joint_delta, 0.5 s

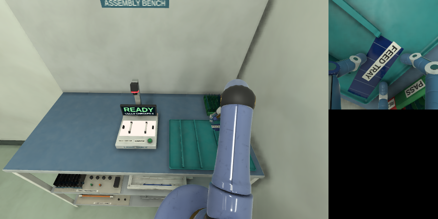R joints 11 55 -15 75 15 52 -37, 596 -193 18, 1 0 -100, 99 14 1, 68, tips 0 -42 146, 36 22 146, -37 21 146. Torso joints 572. Base. Head 0 46. Camera 21 151 738, 70 0 -72, 0 -100 0

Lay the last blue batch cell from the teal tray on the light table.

R501500502508502488497493t500504501i497496501m504497501 B500500500
